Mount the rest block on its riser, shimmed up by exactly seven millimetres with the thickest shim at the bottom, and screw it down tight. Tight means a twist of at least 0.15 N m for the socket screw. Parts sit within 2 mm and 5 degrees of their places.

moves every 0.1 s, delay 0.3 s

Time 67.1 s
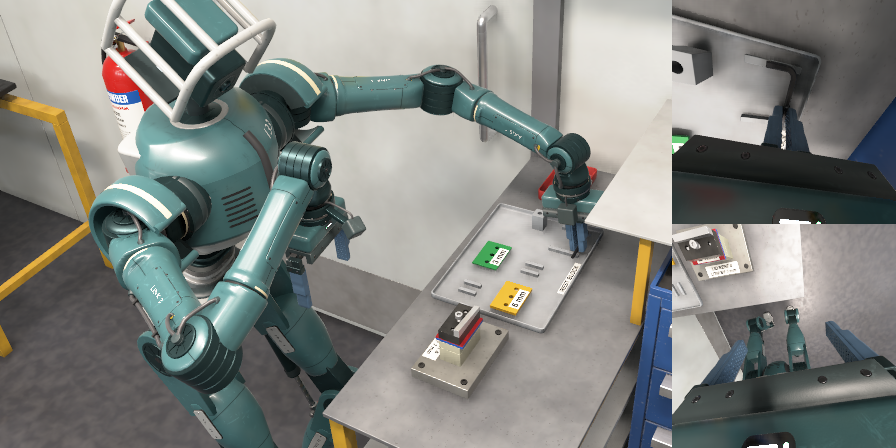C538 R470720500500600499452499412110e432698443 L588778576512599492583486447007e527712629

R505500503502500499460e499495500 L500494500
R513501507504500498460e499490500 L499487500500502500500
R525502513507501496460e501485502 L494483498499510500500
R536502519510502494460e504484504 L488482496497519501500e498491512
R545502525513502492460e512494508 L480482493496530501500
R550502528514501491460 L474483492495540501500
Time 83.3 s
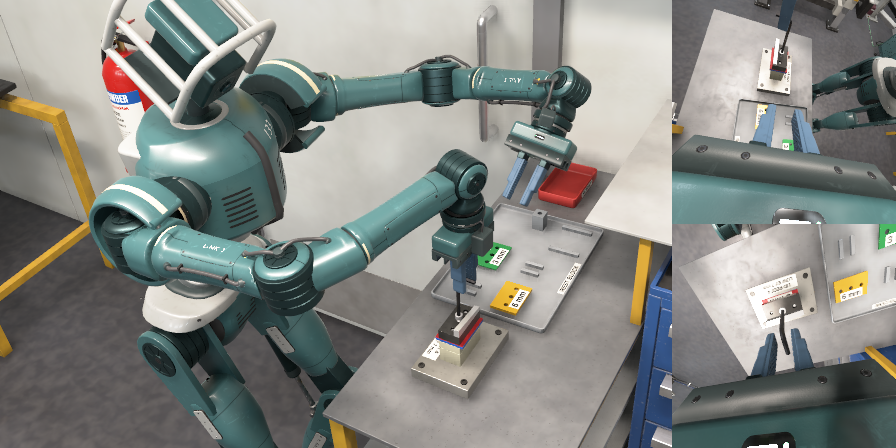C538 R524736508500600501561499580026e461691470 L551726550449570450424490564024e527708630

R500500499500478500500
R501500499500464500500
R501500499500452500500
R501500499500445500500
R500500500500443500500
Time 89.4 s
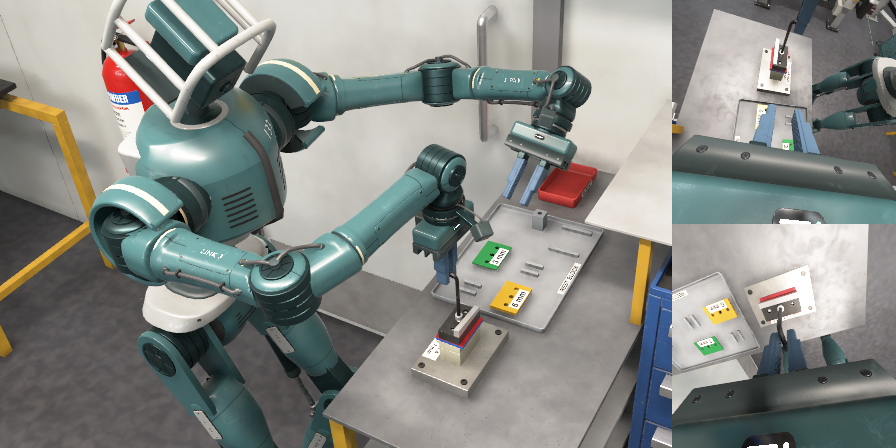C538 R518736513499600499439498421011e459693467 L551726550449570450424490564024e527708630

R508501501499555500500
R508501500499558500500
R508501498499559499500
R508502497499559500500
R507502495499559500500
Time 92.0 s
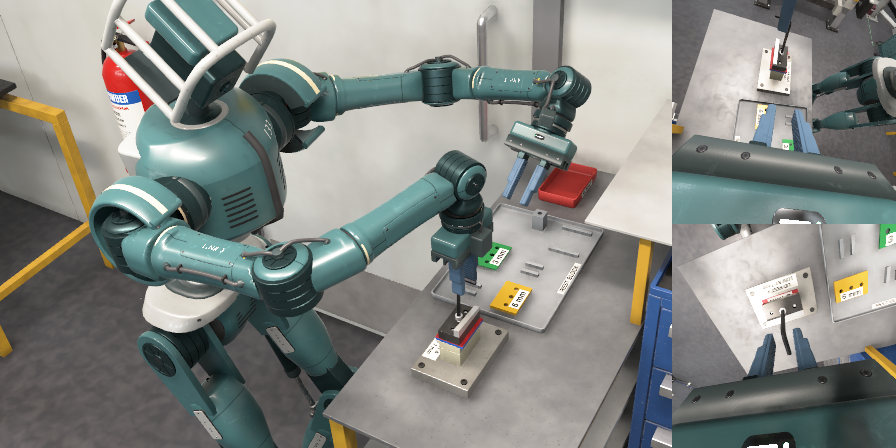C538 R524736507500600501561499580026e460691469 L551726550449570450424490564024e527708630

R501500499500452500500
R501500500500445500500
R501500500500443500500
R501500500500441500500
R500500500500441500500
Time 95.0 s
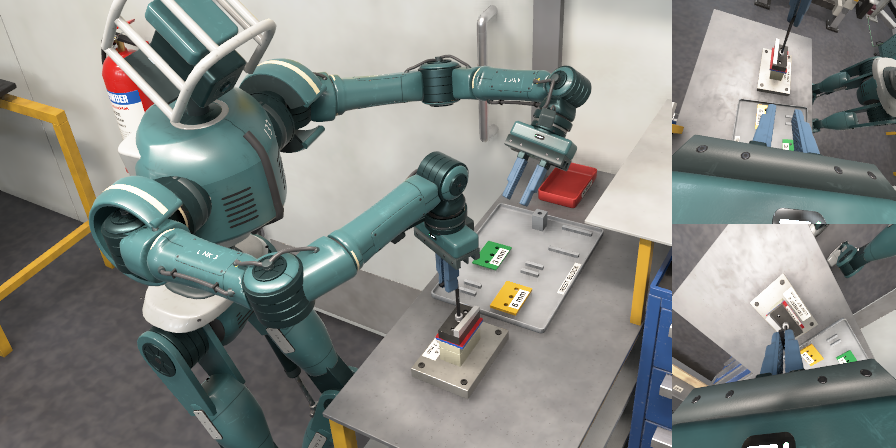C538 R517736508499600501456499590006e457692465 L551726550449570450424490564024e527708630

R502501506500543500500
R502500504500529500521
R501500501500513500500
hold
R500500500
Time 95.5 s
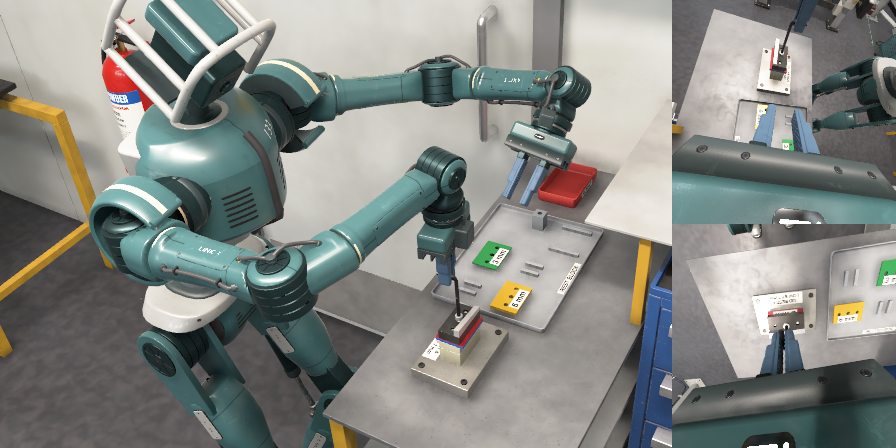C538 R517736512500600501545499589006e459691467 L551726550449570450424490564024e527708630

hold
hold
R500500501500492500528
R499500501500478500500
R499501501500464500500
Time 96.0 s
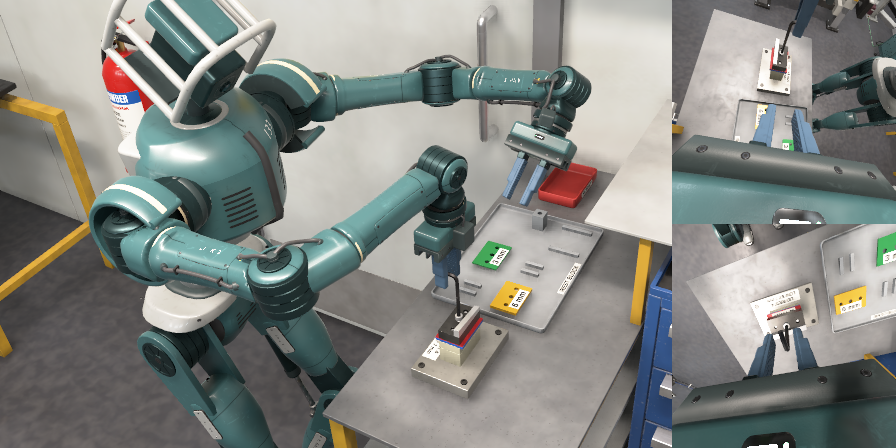C538 R517736512500600501560499580027e459691467 L551726550449570450424490564024e527708630

R499501501500453500500
R499500501500446500500
R500500500500442500500
R500500500500441500500
R500500500500441500500
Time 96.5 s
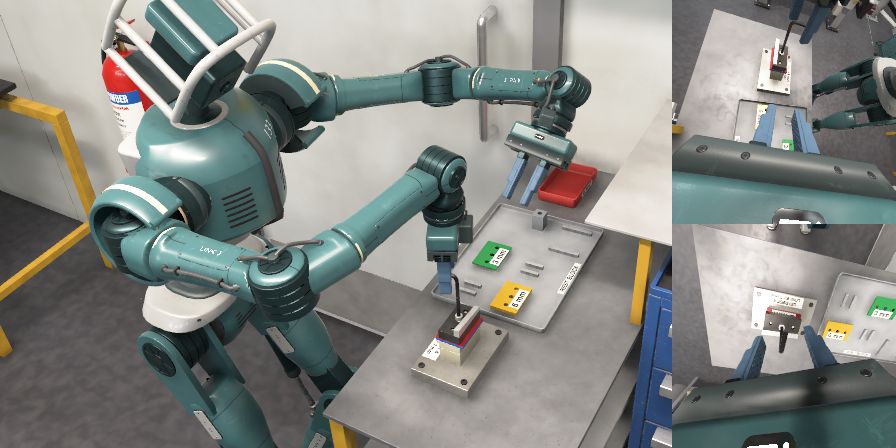C538 R517737513500600501505499600055e459692467 L551726550449570450424490564024e527708630

R500499500500441500500
R500499499500441500500
R500500499500441501500
R500500500500440501500
R500500500501441500460
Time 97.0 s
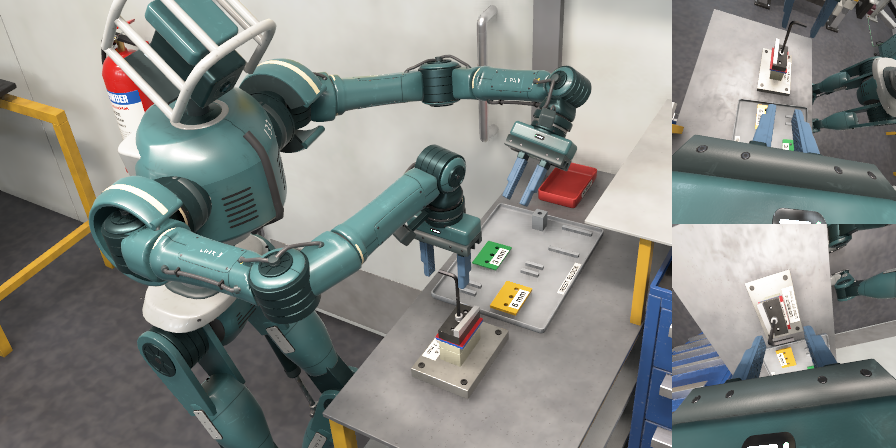C538 R518736513499600500419499558055e459692467 L551726550449570450424490564024e527708630

R500500500501444500460
R500500499500449500460
R500500500500457500461
R500500500500471500500
R500500500500487500500
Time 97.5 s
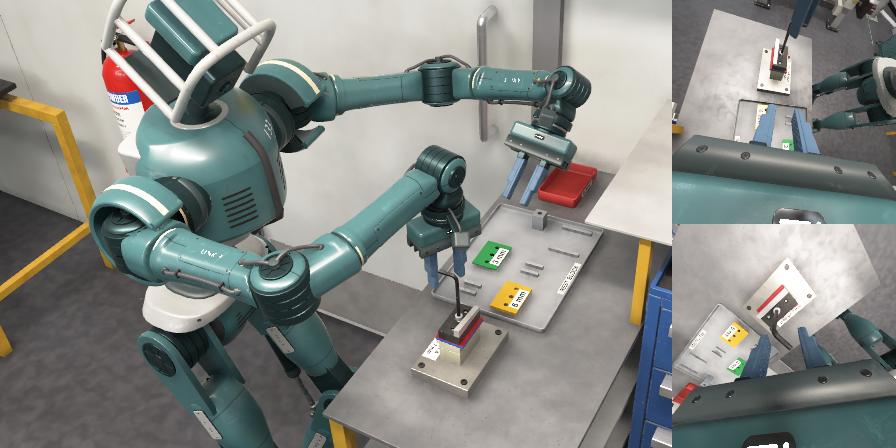C538 R518736513499600499416499446035e459693467 L551726550449570450424490564024e527708630

R501500501500505500500
R503500503500522500500
R505501504500537500500
R507501503500548500500
R508501501500554500500
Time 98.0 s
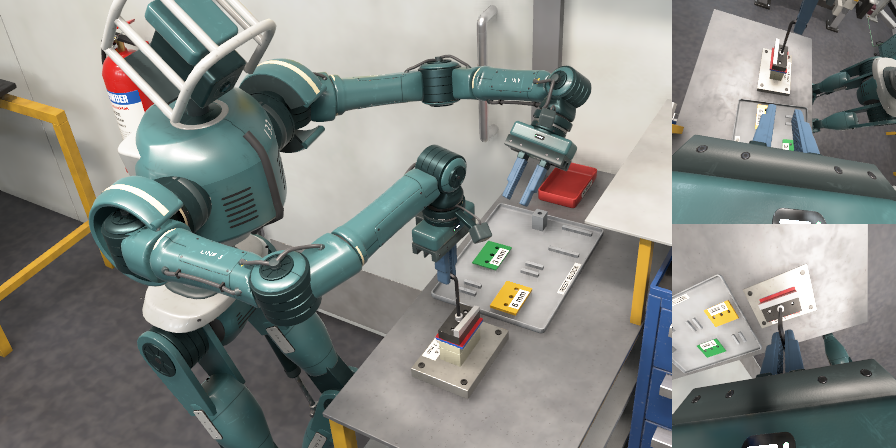C538 R518736513499600499437499423006e459694467 L551726550449570450424490564024e527708630

R508501499499557500500
R508501498499559500500
R508501496499559500500
R507501495499559500500
R506501494499560500500
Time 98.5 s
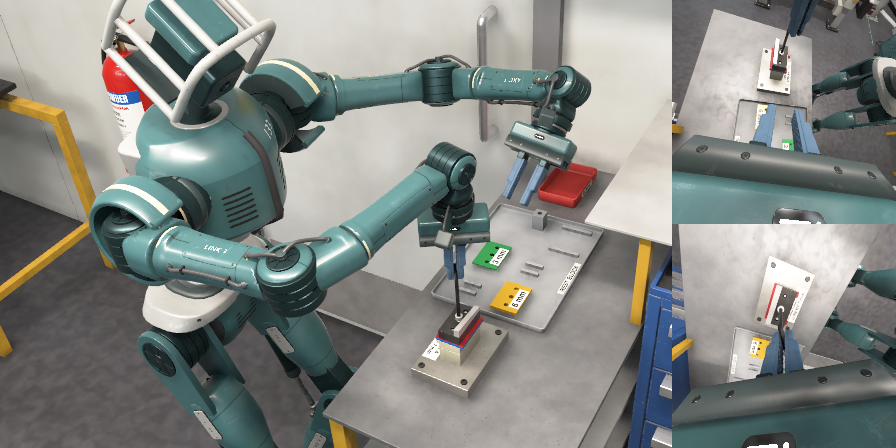C538 R522736514499600501401498512005e461693471 L551726550449570450424490564024e527708630

R504501493499559501500
R503501492499559501500
R501501491499558501500
R499501491499557501500
R498501493500551500500
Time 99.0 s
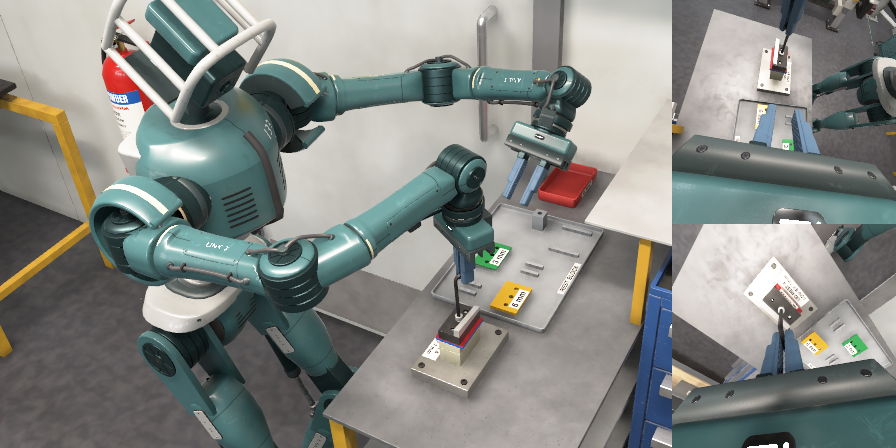C538 R525736511500600501466499594005e462692472 L551726550449570450424490564024e527708630

R497502494500543500500
R497502496500529500500e498504496
R499502498500513501500
hold
hold
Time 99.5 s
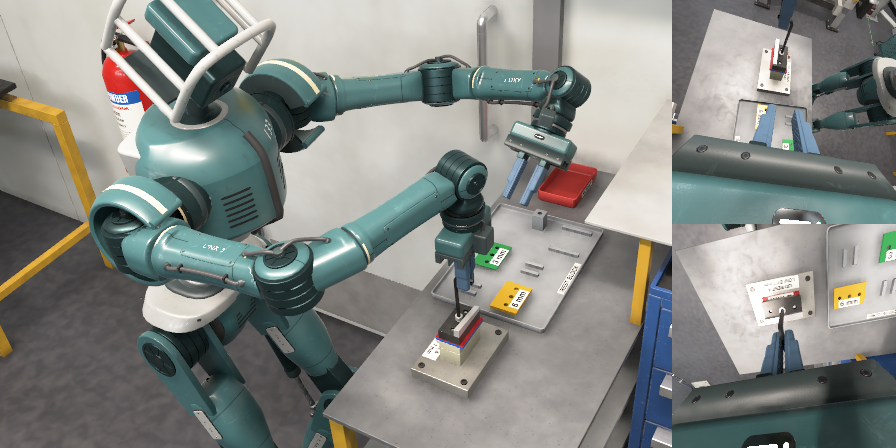C538 R524736508501600501555499583005e461691470 L551726550449570450424490564024e527708630

hold
R500501501500499500521
hold
hold
hold
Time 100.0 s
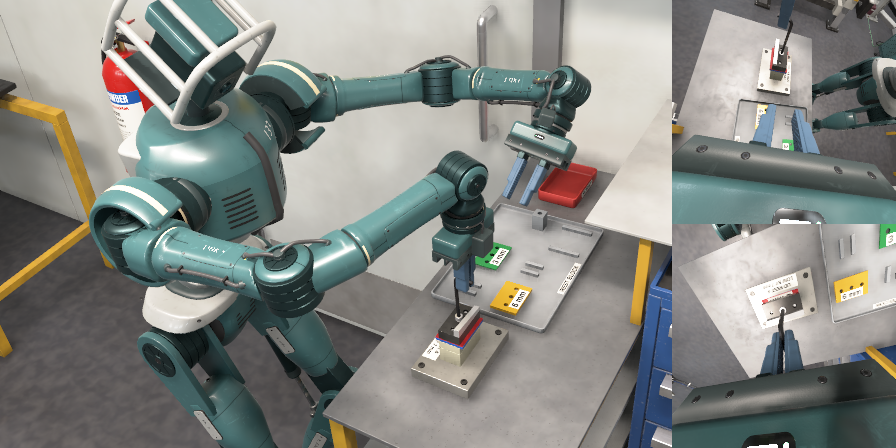C538 R524736507500600501561499580006e461692470 L551726550449570450424490564024e527708629

hold
R500500500
R500500500500492500528
R500500499500479500500
R501500499500465500500
R501500499500453500500
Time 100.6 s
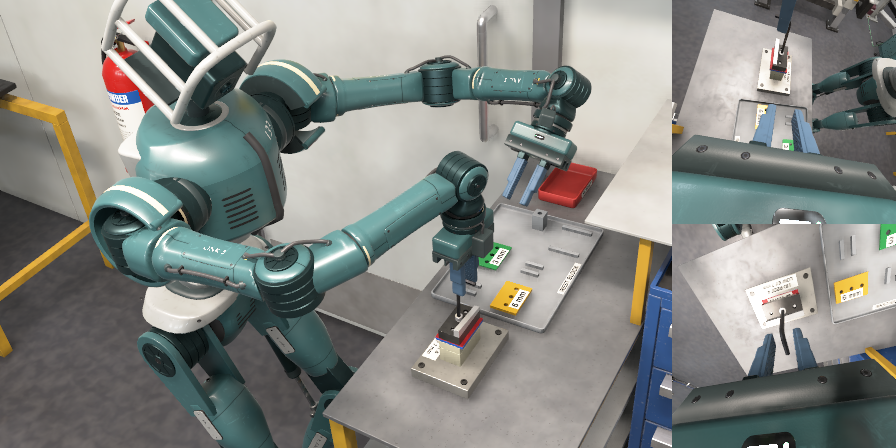C538 R524737508500600501560499580026e461692470 L551726550449570450424490564024e527708629

R500500500500446500500
R500500500500442500500
R500500500501441500500
R500500500501441500500
R500500500500441500500
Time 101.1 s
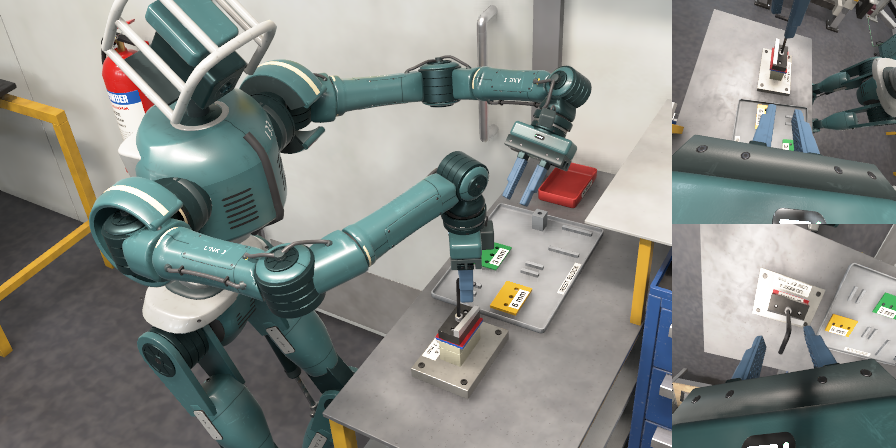C538 R524737507499600501494499600054e461693470 L551726550449570450424490564024e527708629

R500500500500441500500
R500500500500441500500
R500500499501441500500
R500500500501441500460
R500500500500443500460
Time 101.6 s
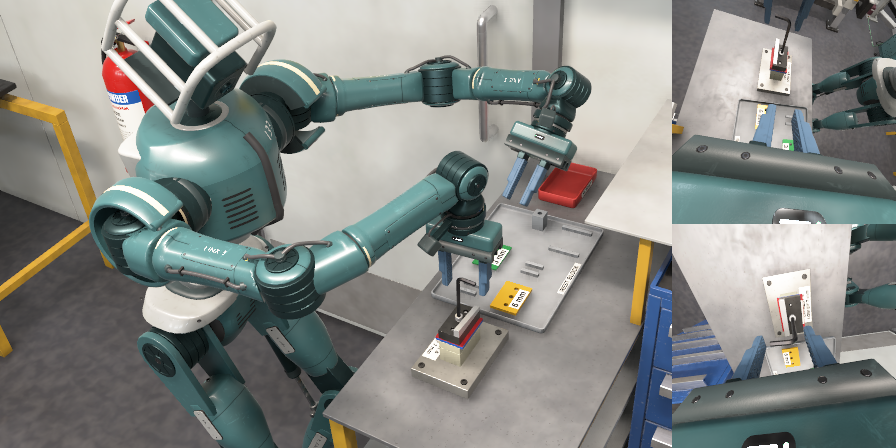C538 R525737507499600500408499539054e461693470 L551726550449570450424490564024e527708629

R500499500500449500460
R500500500500457500460
R500500500500471500500
R500500500500487500500
R499500500500505500500
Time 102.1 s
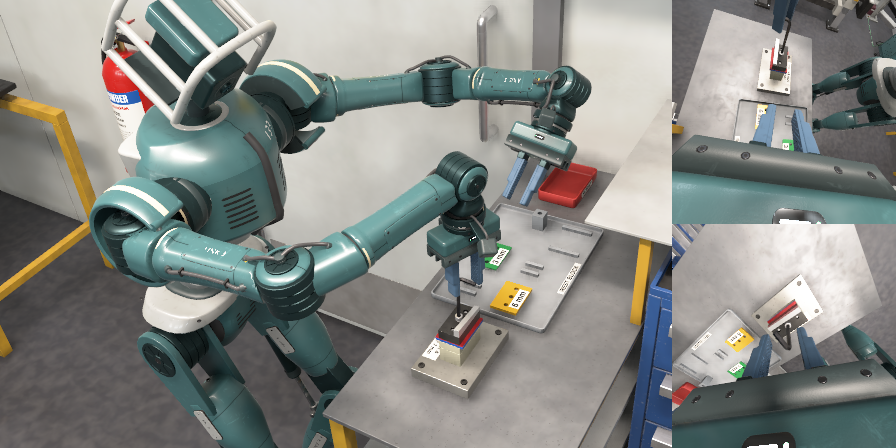C538 R525737507499600499421499439032e461693470 L551726550449570450424490564024e527708629

R498500498500521500500
R495500497500536500500
R493500497500548500500
R492500498500555501500
R491500499500557501500
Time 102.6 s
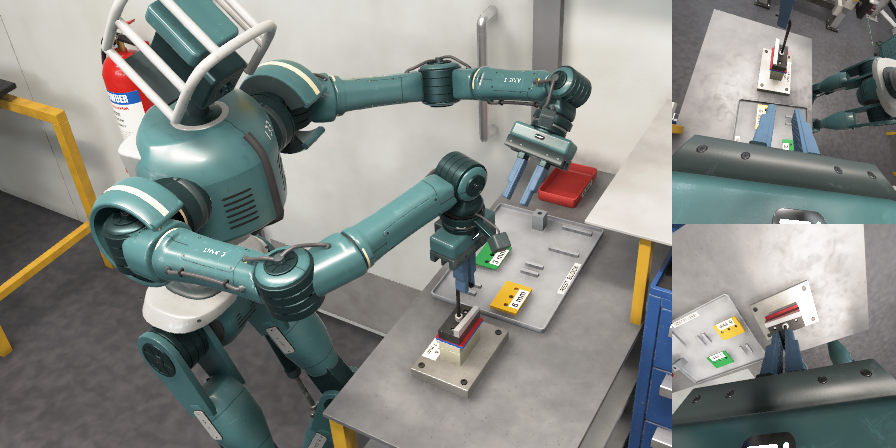C538 R525737507499600499429499430006e460693469 L551726550449570450424490564024e527708629

R491500501500558500500
R491500502500559500500
R492500504500559501500
R494500505500559501500
R495500506500560501500
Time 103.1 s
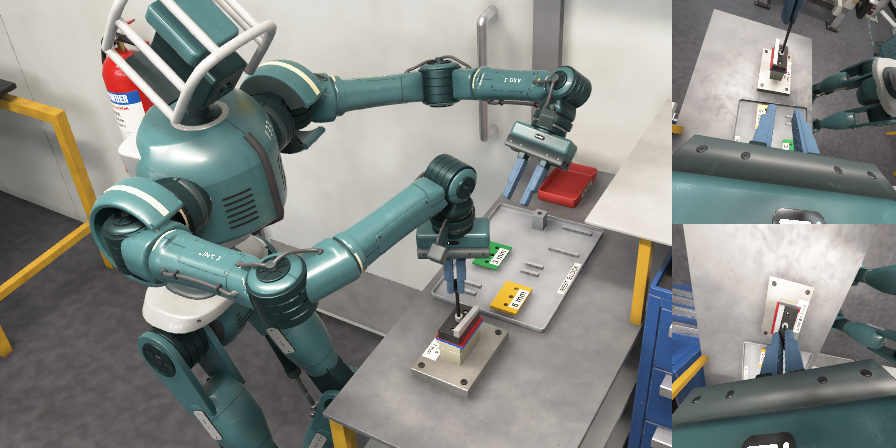C538 R521737506499600500403499522006e458693466 L551726550449570450424490564024e527708629

R496500507500560500500
R498500507499558500500
R500500507499557501500
R501500507500552501500
R501500506500543500500
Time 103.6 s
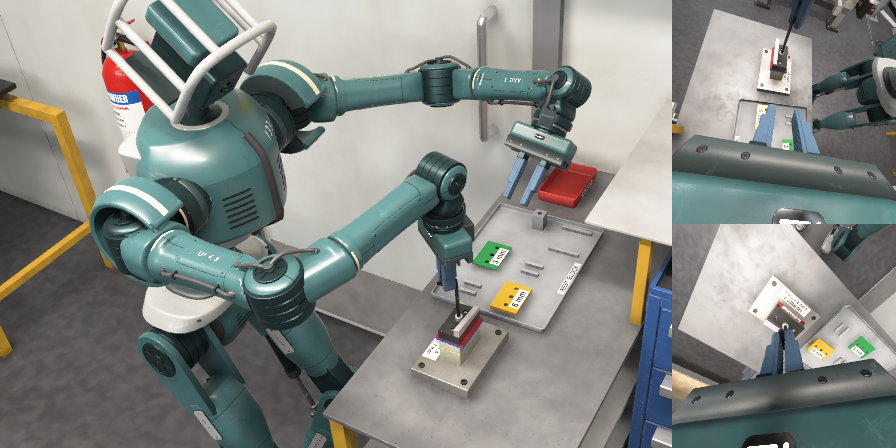C538 R517737509500600501477499597006e457693465 L551726550449570450424490564024e527708629

R501500504500529500521
R500500502500513500500
hold
hold
hold
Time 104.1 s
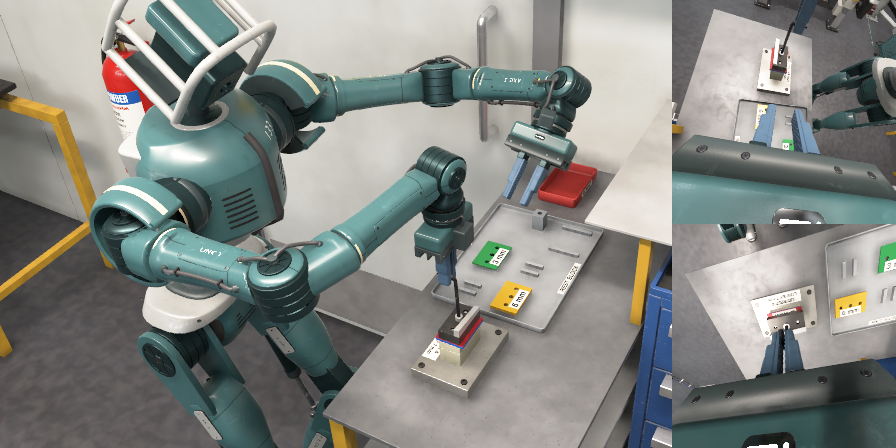C538 R517737512500600501558499581009e459692467 L551726550449570450424490564024e527708629

hold
R500501500500492500528
R500501500500478500500
R499500501500464500500
R499500501500453501500
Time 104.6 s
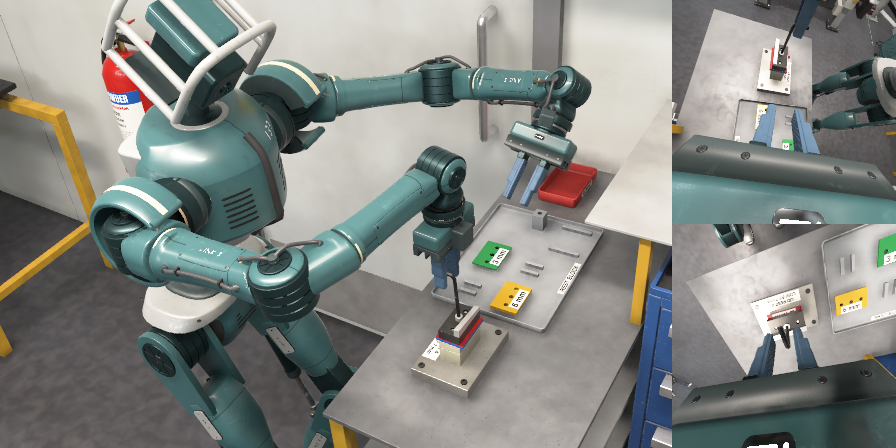C538 R517737513500600501560499580027e459692467 L551726550449570450424490564024e527708629

R500500500500446501500
R500500500501443500500
R500500500501441500500
R500500500500440500500
R500499500500441500500
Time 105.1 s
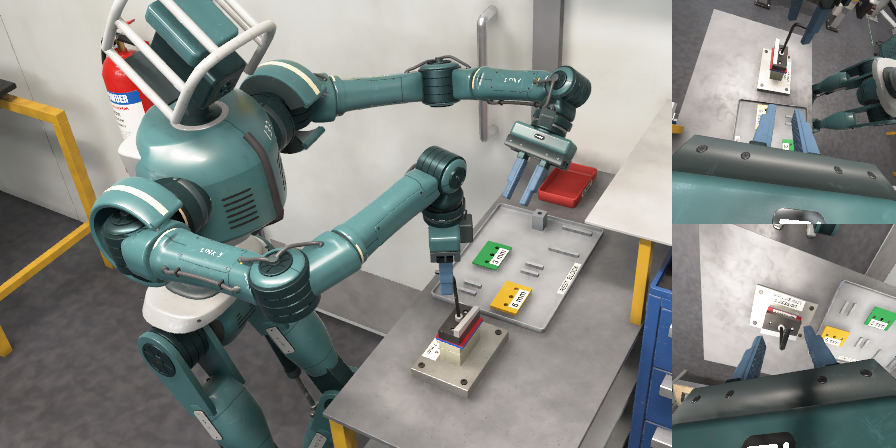C538 R517737512499600500494500600055e459692468 L551726550449570450424490564024e527708629

R500499500500441500500
R500500500500441500500
R501500500500440500500
R501500500500442500460
R500500500500443501460
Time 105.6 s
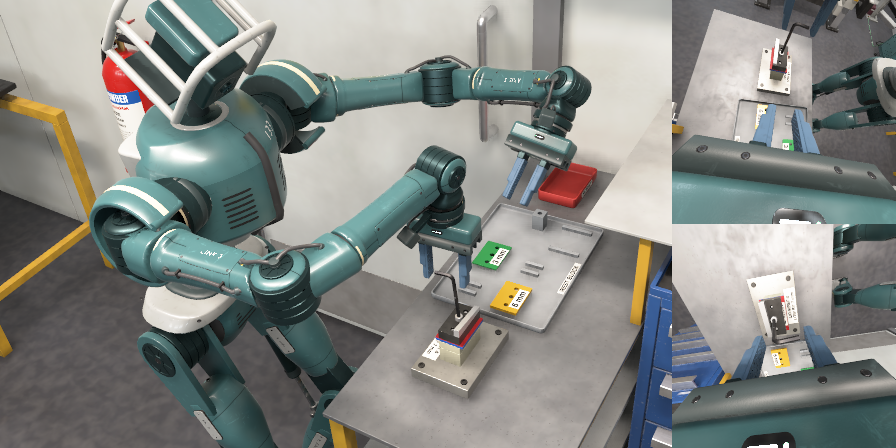C538 R518737512499600500408499539055e459693467 L551726550449570450424490564024e527708629

R500500500500448501460
R500500500501457500460
R500500501501471500500
R500500500500487500500
R501500501500505500500
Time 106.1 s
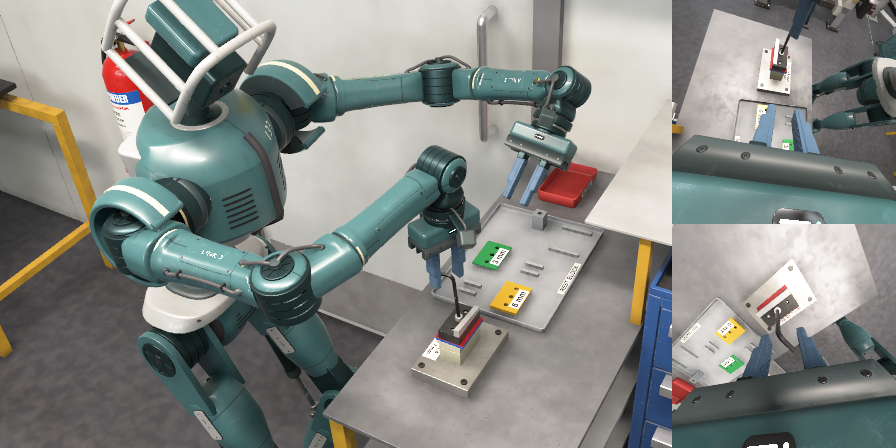C538 R518737513499600499421498439032e459694468 L551726550449570450424490564024e527708629

R503500503500522500500
R505500504500536500500
R507501504499548500500
R508501502499555500500
R508501500499557499500
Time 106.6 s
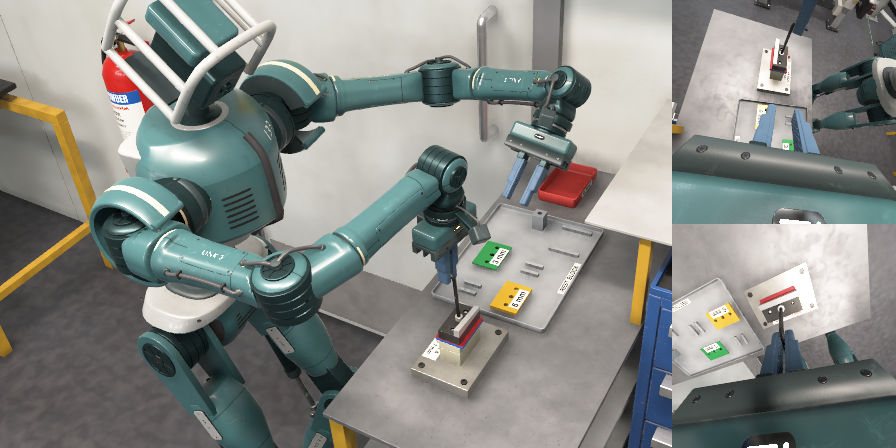C538 R519737514499600499429499430006e460694468 L551726550449570450424490564024e527708629

R508501497500558499500
R508501495499559500500
R507501494499560500500
R506501493499559500500
R504501491499559500500
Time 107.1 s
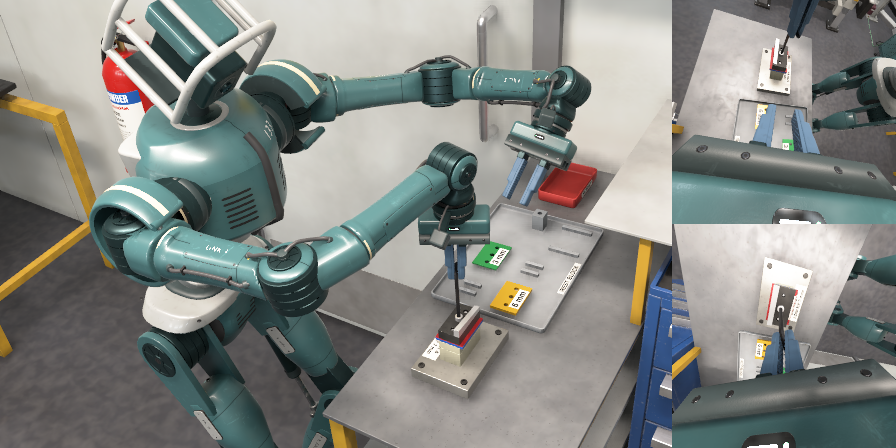C538 R523737514499600501402499522006e462693471 L551726550449570450424490564024e527708629

R502501491499559501500
R501501492499558501500
R499501492499557501500
R498501493499552500500
R497501494500543500500
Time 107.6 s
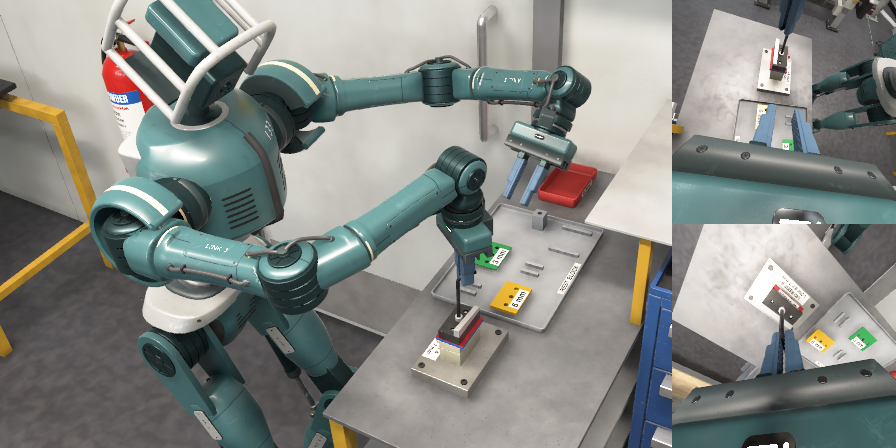C538 R525737510500600501477499597006e462693472 L551726550449570450424490564024e527708629

R498502496500529500500
R499502498500513501500
hold
hold
hold
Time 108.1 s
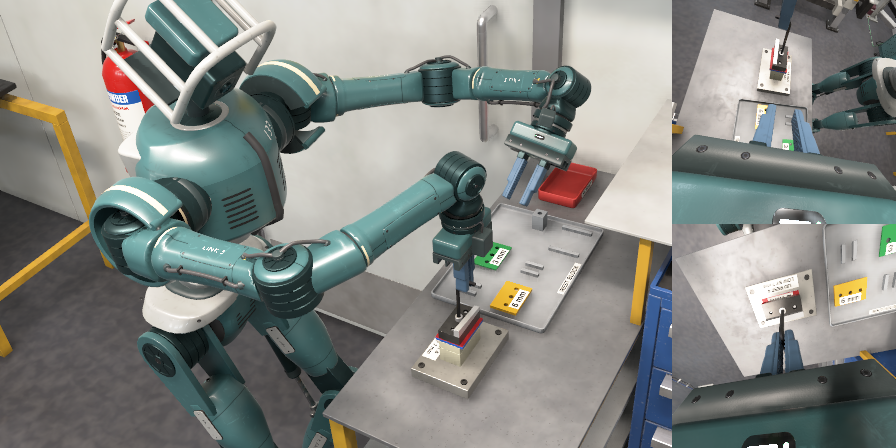C538 R524737508501600501558498581006e460692469 L551726550449570450424490564024e527708629

R500500500500500500500
hold
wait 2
R500500500500500500521
hold
hold
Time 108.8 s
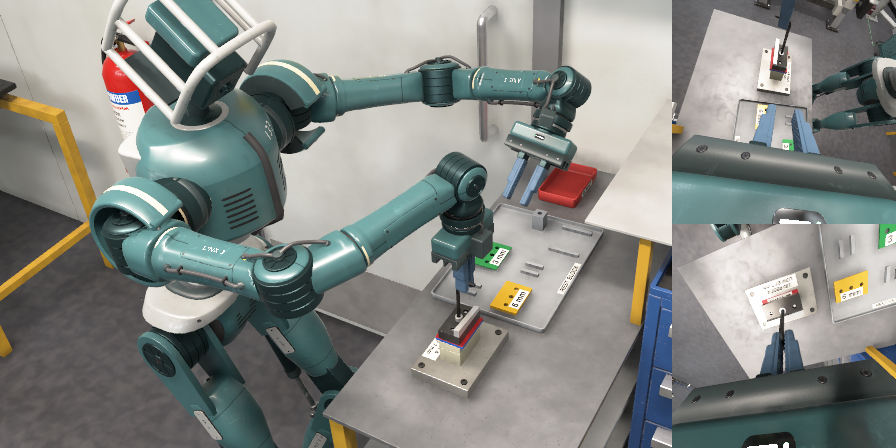C538 R524737507500600502561499579006e460692469 L551726550449570450424490564024e527709629

hold
R500500500499494500528
R501501500499480500500
R501501500500466500500
R501500500500455500500
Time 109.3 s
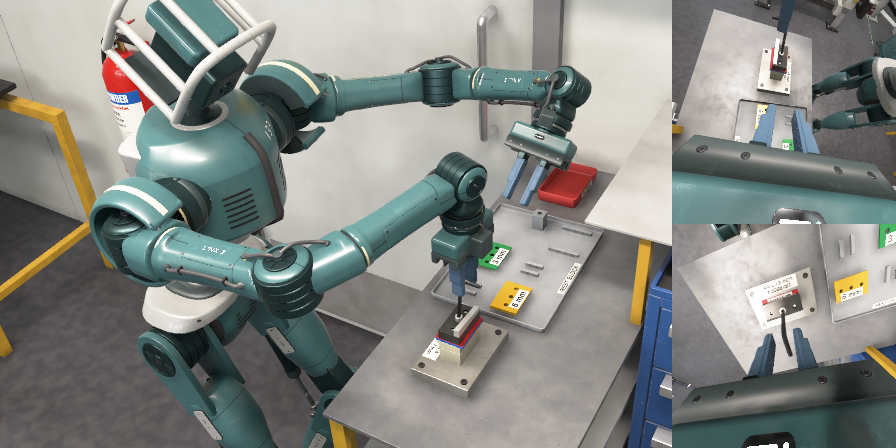C538 R524737507500600501560499580031e460692469 L551726550449570450424490564024e527708629

R501500499500447500500
R500500500500443500500
R500500500500441500500
R500499500500441500500
R500500500501441500500
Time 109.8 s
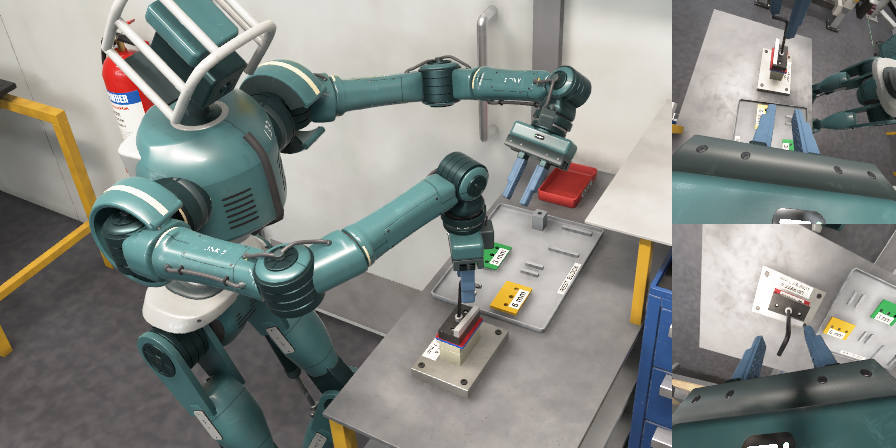C538 R525737507499600501487499599055e461692470 L551726550449570450424490564024e527708629

R500500500501441500500
R500500499500441500500
R500500499500441500500
R500500500500441500460
R500500500500443500460
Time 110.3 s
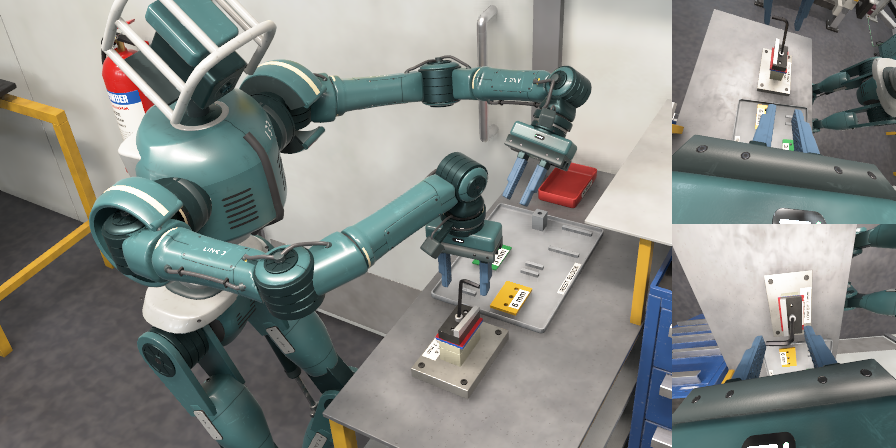C538 R525737507499600501410499543055e461693470 L551726550449570450424490564024e527708629

R500500501500447501460
R500500500500456501460
R500500500500468500467
R500500500500484500500
R499500499500501500500
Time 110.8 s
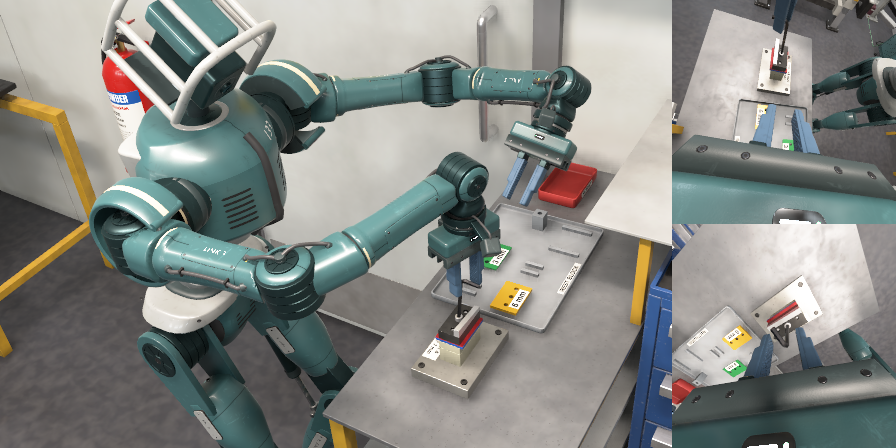C538 R525737507499600499424498435029e461693470 L551726550449570450424490564024e527708629

R498500498500518500500
R496500496500533500500
R494500496500546500500
R492500497499554500500
R491500499499557500500
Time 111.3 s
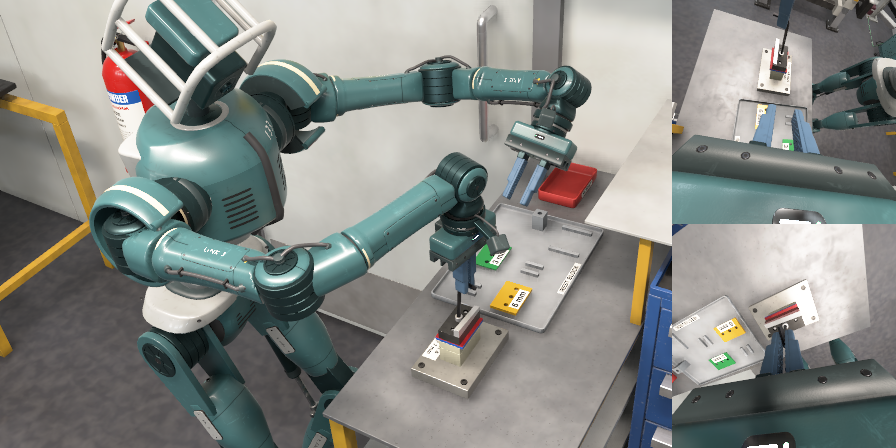C538 R525737507499600499426499433006e461693469 L551726550449570450424490564024e527708629

R490500500500559501500
R491500501500559501500
R492501503500559501500
R493501505499559501500
R494501506499560501500
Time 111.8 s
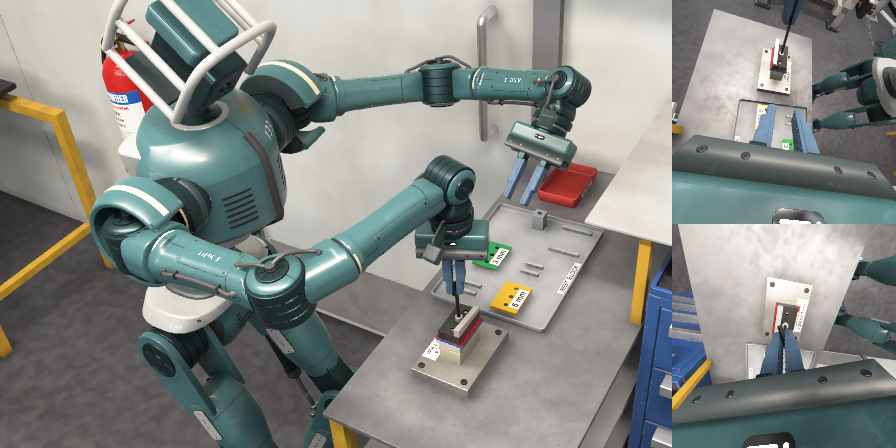C538 R520737506499600501404499529006e458693465 L551726550449570450424490564024e527709629

R496501507500559501500
R498502507500559501500
R500502507500557501500
R501502507499553501500
R502501505499545500500
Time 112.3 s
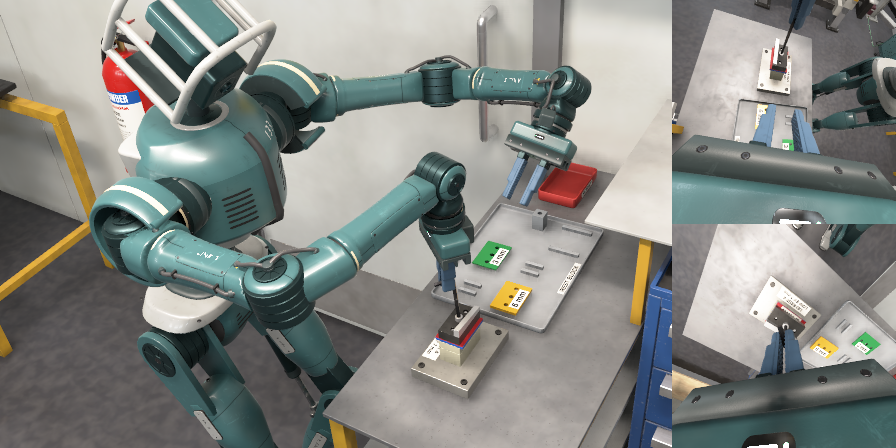C538 R517737509500600501473499596006e457693465 L551726550449570450424490564024e527708629

R502501503500533500521
R501501501500516500500
hold
R500500501500500500500
R500500501500495500528
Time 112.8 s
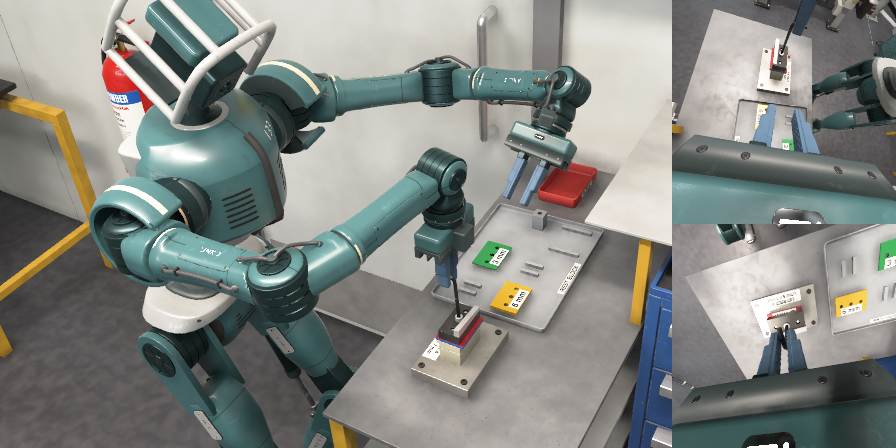C538 R517737512500600501559499580015e459692467 L551726550449570450424490564024e527709629

R500500500500481500500
R499500500500466500500
R499500501500455500500
R500500501500447500500
R500499501500443500500
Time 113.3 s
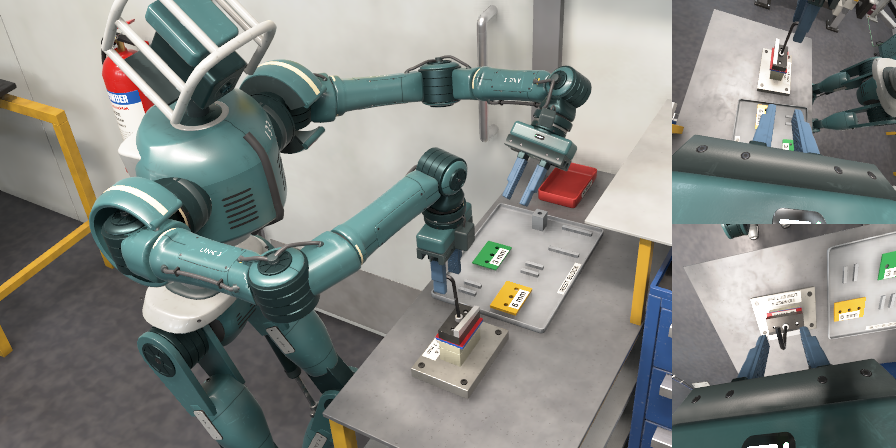C538 R517737512500600501550499587045e459692467 L551726550449570450424490564024e527708629

R500499500500442500500
R500500500500441500500
R500500501500441501500
R500500501500440501500
R499500500501440500500
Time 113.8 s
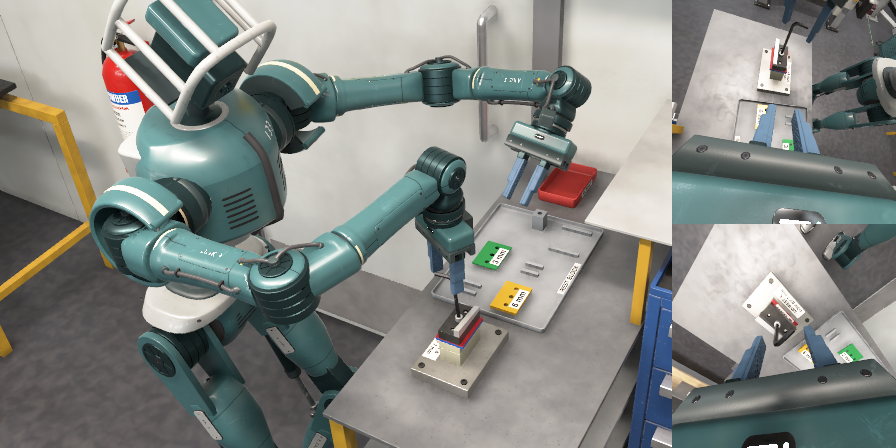C538 R518737512499600500446499584055e459693467 L551726550449570450424490564024e527708629

R499500500501441500500
R500500500500442500460
R500500500500443500460
R500500500500447500460
R500500499500456500460
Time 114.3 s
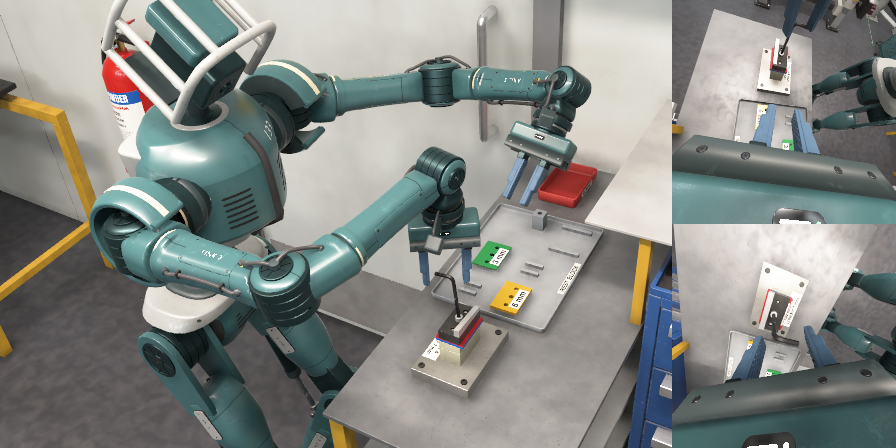C538 R518737513499600500401499489055e459694467 L551726550449570450424490564024e527708629

R500500500500468500464
R500500500500484500500
hold
hold
hold
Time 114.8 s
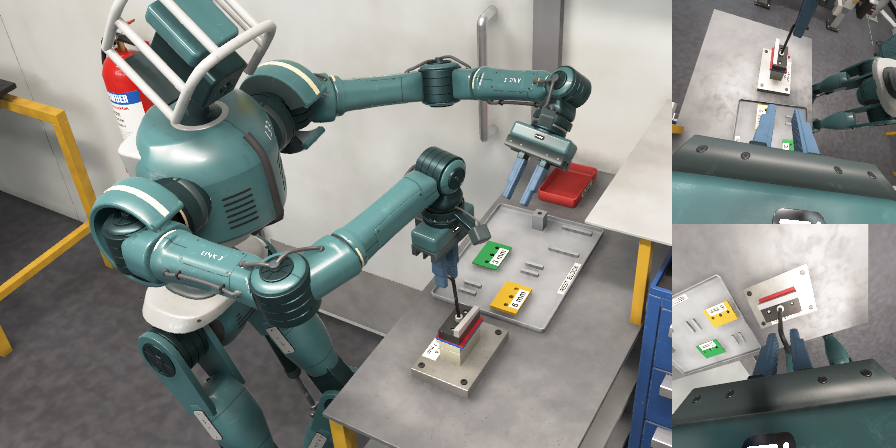C538 R518737513499600499439499421014e459694467 L551726550449570450424490564024e527708629

R502500502500513500500
R504500503500527500500
R506500503500539500500
R507500503500547500500
R508500501499551500500
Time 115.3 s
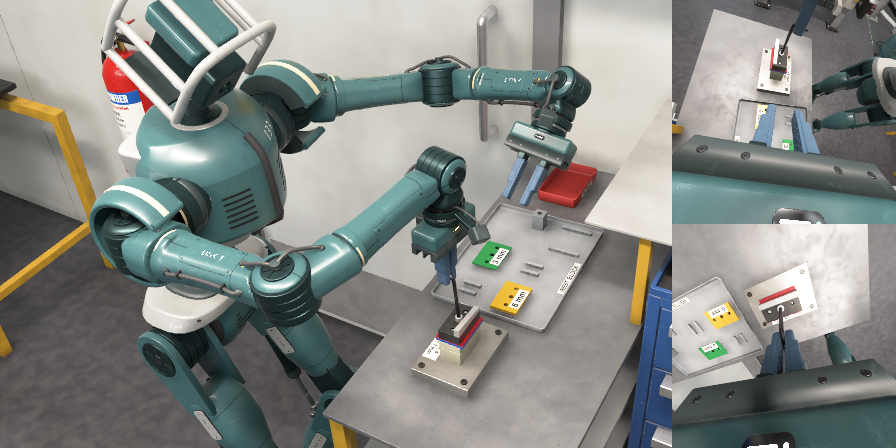C538 R518737514499600499430499429006e459694468 L551726550449570450424490564024e527708629

R508501499499552499500
R508501498499552499500
R508501496499552500500
R508501495499552500500
R506501495499551500500
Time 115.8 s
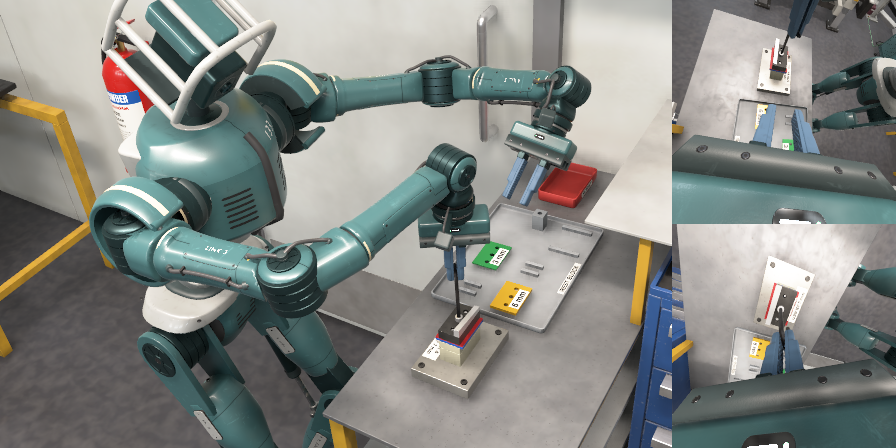C538 R522737514499600501401499511006e461693471 L551726550449570450424490564024e527708629

R505501494499552500500
R503501494499551500500
R502501493499549500500
R501501493499545501500
R500501495500535501500
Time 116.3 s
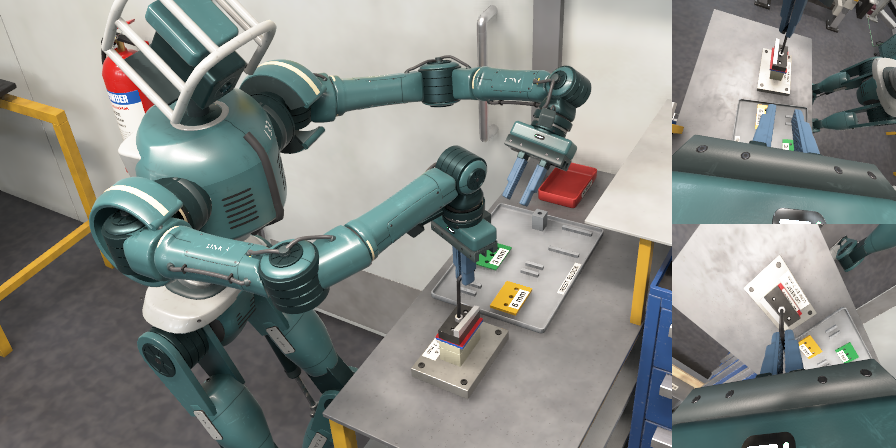C538 R525737511499600501454498589006e462693472 L551726550449570450424490564024e527708629

R499501497500525500500
R499501498500519500500
R499501498500518501500
R499501498500518501500
R499501498500518500500
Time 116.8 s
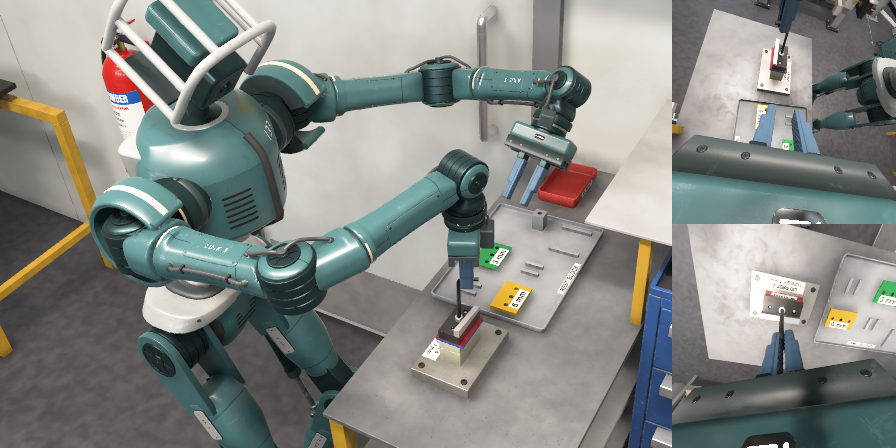C538 R525737509500600501515499599006e462692471 L551726550449570450424490564024e527708629

R499501497500519500500
R499501497500519501500
R499501497500518501500
R498501497500518500500
R498501497500519500500
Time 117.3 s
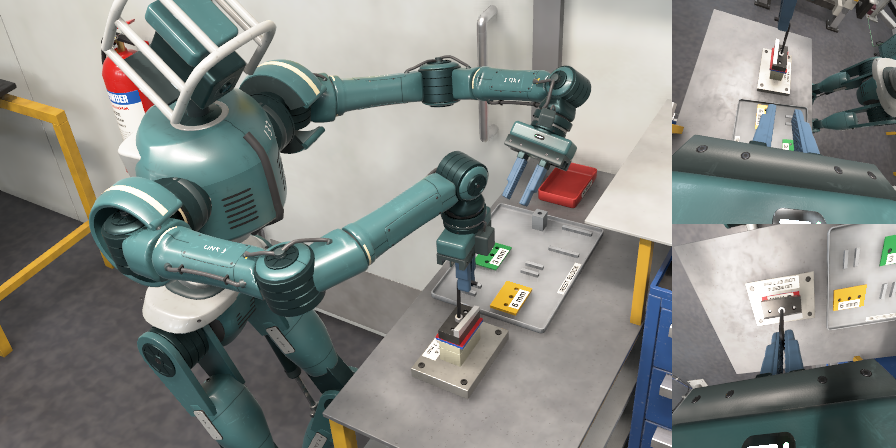C538 R525737508500600501548499588006e461692470 L551726550449570450424490564024e527709629

R498501498499518500500
R499501498499514501500
R499501498500510501500
R499501498500508500500
R499501498500507500500
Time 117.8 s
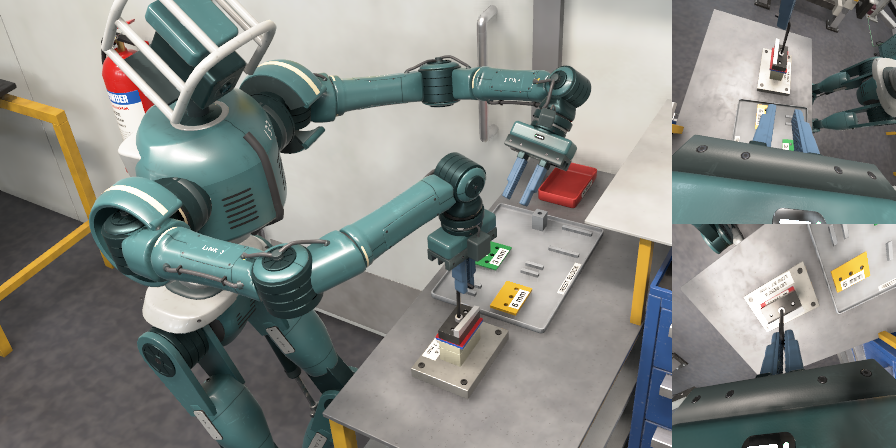C538 R524737507501600500576499565006e460692469 L551726550449570450424490564024e527708629

R500500500500499500500
hold
hold
hold
hold
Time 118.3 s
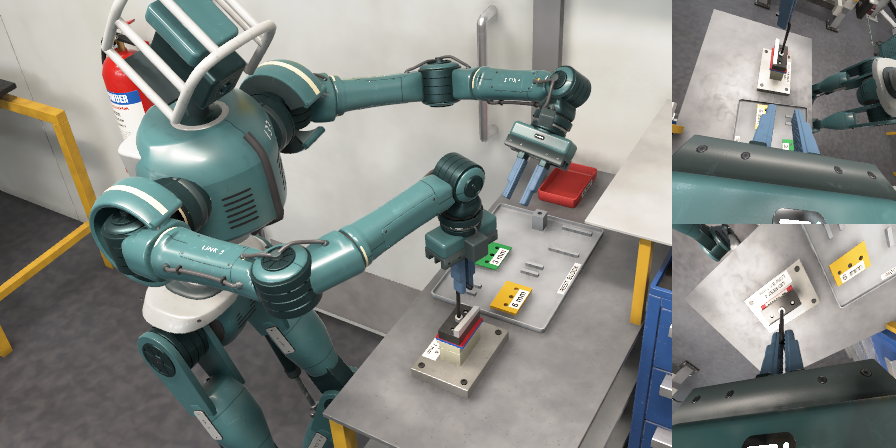C538 R523737507501600500580499560006e460692469 L551726550449570450424490564024e527709629

R500500500500498500500
R500499500500496500500
R500497500
R500493500
R500490500
R500490501
